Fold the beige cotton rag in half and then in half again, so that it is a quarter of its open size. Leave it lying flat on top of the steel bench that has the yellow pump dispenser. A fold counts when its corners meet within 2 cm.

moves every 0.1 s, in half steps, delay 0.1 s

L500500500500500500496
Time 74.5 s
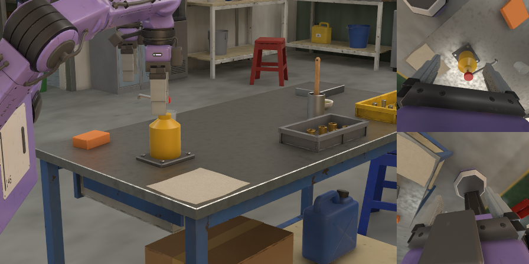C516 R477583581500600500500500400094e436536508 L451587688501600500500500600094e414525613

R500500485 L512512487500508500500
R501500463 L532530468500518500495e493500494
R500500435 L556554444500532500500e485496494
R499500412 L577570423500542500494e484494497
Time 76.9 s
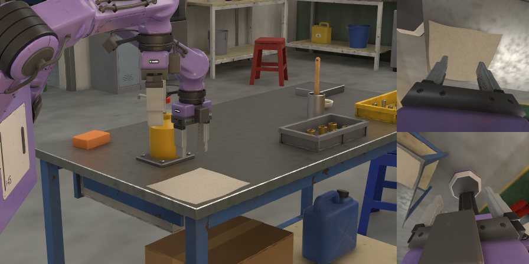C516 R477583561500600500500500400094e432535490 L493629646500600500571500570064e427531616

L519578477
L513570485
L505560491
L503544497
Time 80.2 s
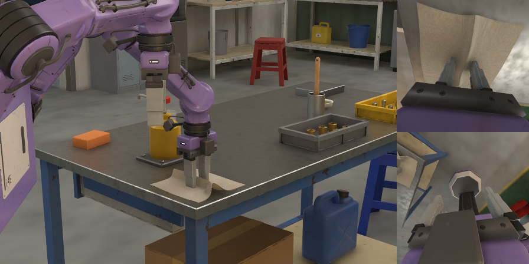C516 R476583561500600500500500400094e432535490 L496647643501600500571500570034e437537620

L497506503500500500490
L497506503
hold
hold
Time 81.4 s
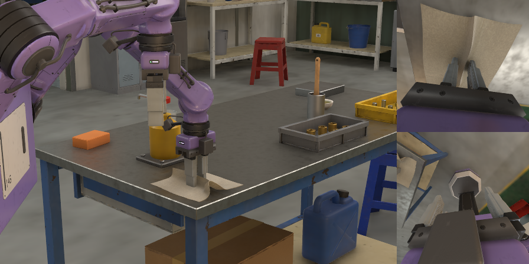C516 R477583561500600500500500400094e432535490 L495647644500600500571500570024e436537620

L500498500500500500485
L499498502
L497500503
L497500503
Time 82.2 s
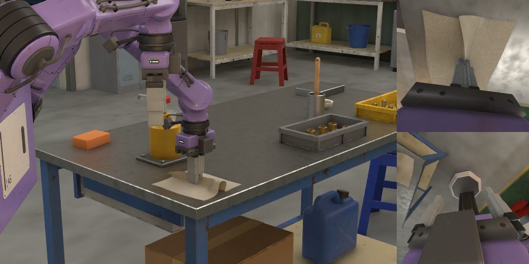C516 R477583561500600500500500400094e432535490 L495646644500600500571500570002e436536620

L500428500
L500440500
L498462499
hold
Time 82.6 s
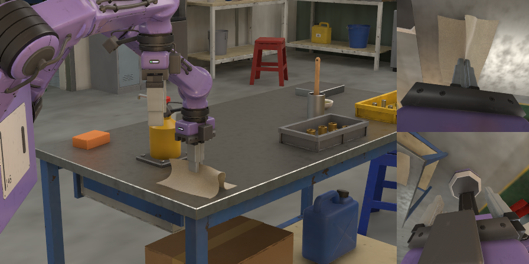C516 R477583561500600500500500400094e432535490 L495637644501600500571500570002e431533620

hold
hold
hold
hold
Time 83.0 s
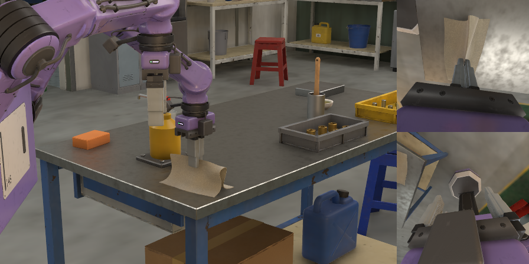C516 R477583561500600500500500400094e432535490 L495635644500600500571500570002e430532619

hold
hold
hold
hold
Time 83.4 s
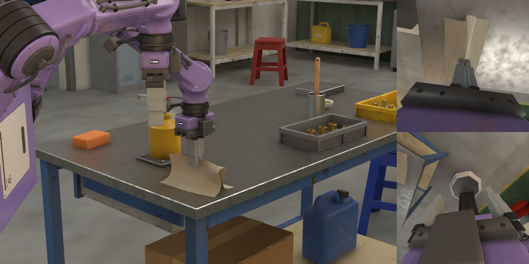C516 R477583561500600500500500400094e432535490 L494635644500600500571500570002e430532619

L500500500
Le499496516
Le493490550
Le488486584
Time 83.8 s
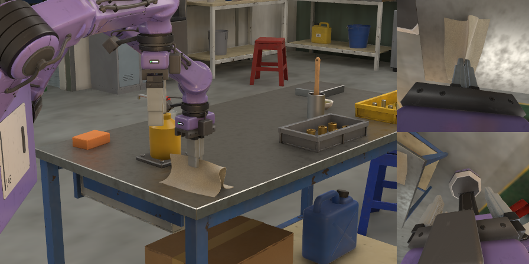C516 R477583561500600500500500400094e432535490 L494635644500600500571500570002e430532620

L500500500500500500500e485486608
Le484494618
Le485502621
Le485512621
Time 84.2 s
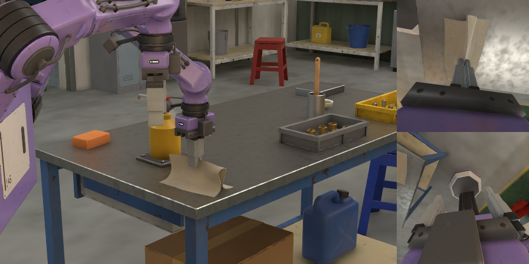C516 R477583561500600500500500400094e432535490 L494635644500600500571500570002e428530633

Le487522621
Le487534621
Le489546622
Le489558620
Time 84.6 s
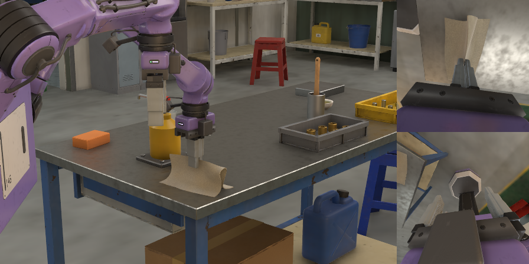C516 R477583561500600500500500400094e432535490 L494635644500600500571500570002e426532651

Le492568617
L502502501e496580612
Le496588605
Le499598596
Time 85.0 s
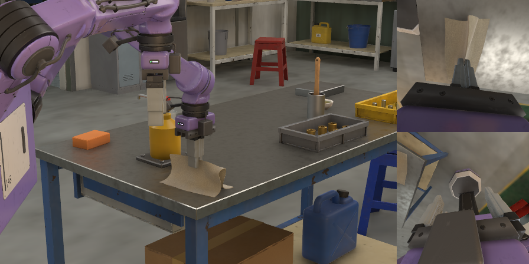C516 R477583561500600500500500400094e432535490 L494635644500600500571500570002e425541669

Le500602585
L499484502e495584565
L499456502e491546539
L490432493e483508516
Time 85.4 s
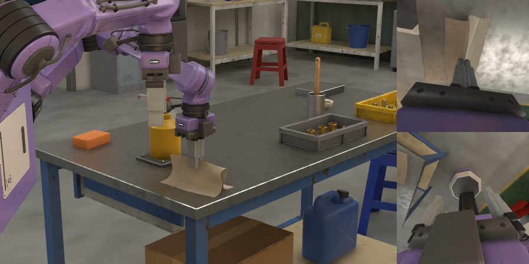C516 R477583561500600500500500400094e432535490 L495635644500600500571500570002e425556683

L475422478e479490506
L452432457e474482503
L429454437e472482504
L411474421e473480500
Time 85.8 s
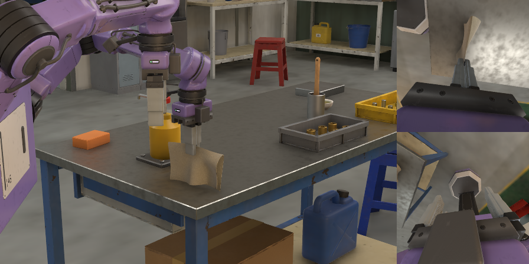C516 R477583561500600500500500400094e432535490 L492625642501600500571500570002e421557686

L397488411e474476496
L392496405499502502500e479474492
L392504405e485472487
L402518415499502504500e496478486
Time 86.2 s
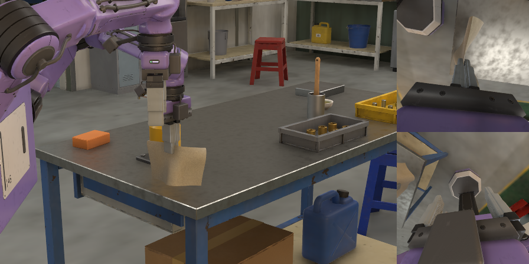C516 R477583561500600500500500400094e432535490 L478621630501600500571499570002e417553686

L420540430e508486486
L443566452496500507500e519496487
L466592473494500507500
L488600492491500508500
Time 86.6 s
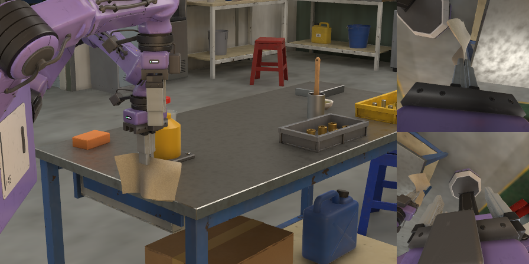C516 R476583561500600500500500400094e432535490 L465626618499600500572500570002e417550683

L506594508491500508500
L524572526489500509500
L540544541489500509500
L553522553488500511500
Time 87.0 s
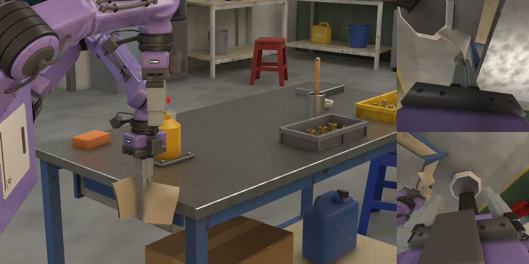C516 R477583561500600500500500400094e432535490 L464640618495600496571507570002e422554684

L561506562488500511500
L564502565487500515500e505536518
L566502566485500516500
L566506566482500518500
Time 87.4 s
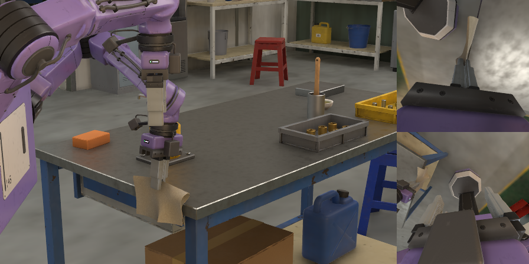C516 R477583561500600500500500400094e432535490 L473642626489599489571516569002e422560687

L568508566483500516500
L568508566486500512500
L568508566491500510500
L563506562
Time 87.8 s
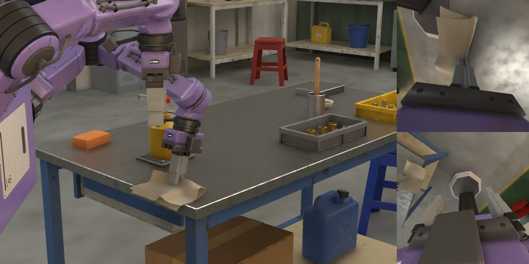C516 R477583561500600500500500400094e432535490 L483643636480596481569528567002e426565687

L558506557
L545504545
hold
hold
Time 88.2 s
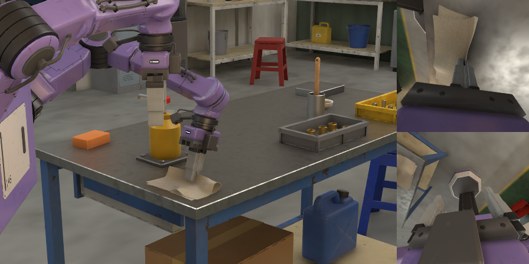C516 R477583561500600500500500400094e432535490 L492644645477595478568532566002e430566685

hold
hold
hold
L502496501500500500516
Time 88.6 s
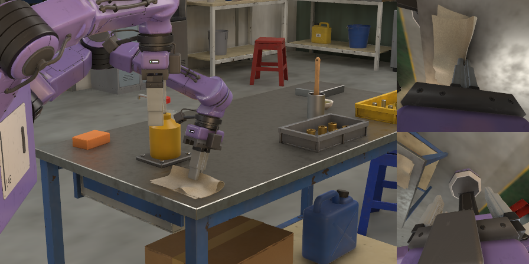C516 R477583561500600500500500400094e432535490 L494644647477595479568531566002e431567684

L503494503500500500528
L507490506
L508486507500500500504
L512474510
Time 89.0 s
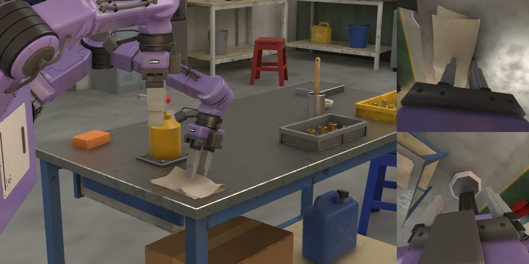C516 R477583561500600500500500400094e432535490 L494644647477595479568531566030e431566684

L515462513502496501506e499494498
L510458509508482500500
L500458500514462502510
L490462491520440502500
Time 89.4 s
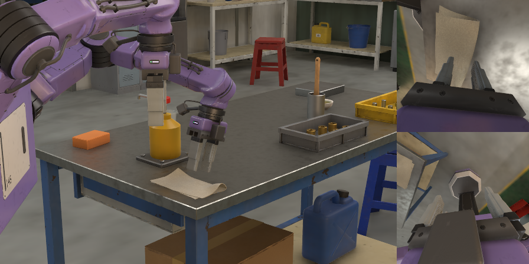C516 R477583561500600500500500400094e432535490 L496639649478595479565530569050e431565684

L484464485526424504509
L482470482529416502500
L480476482529412502509e475448486
L480484482527410500500e475450484
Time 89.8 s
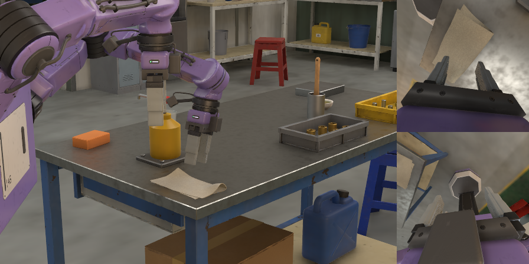C516 R477583561500600500500500400094e432535490 L494633647484597485534520592068e428559683

L480488482526408497510e474450482
L480490482523406494500
L480490482521406494509
L480490482519406493500
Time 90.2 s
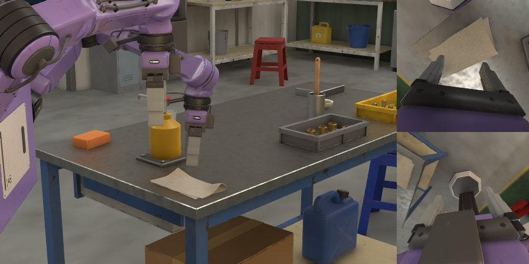C516 R477583561500600500500500400094e432535490 L491632644491599491488508599087e424551680

L480490482519408493507e478440456
L482492484517416492500
L486494485513426491500
L490496491509448492500
